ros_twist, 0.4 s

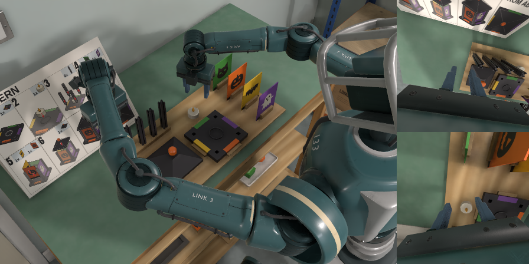R 591 -56 84, 2 -6 -100, -92 -38 1, 56. L 589 274 191, 0 -1 -100, -1 -100 1, 30. Base. Camera -59 594 1050, 43 -44 -79, -72 -70 -1

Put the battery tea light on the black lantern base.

right_twist: {linear: {x: -0.027, y: 0.056, z: -0.012}, angular: {x: 0.11, y: 0.02, z: 0.68}}
right_gripper: {position: 0.056}
left_twist: {linear: {x: 0.000, y: 0.000, z: 0.000}, angular: {x: 0.00, y: 0.00, z: 0.00}}
left_gripper: {position: 0.030}
cmd_vel: {linear: {x: 0.000, y: 0.000}, angular: {z: 0.000}}
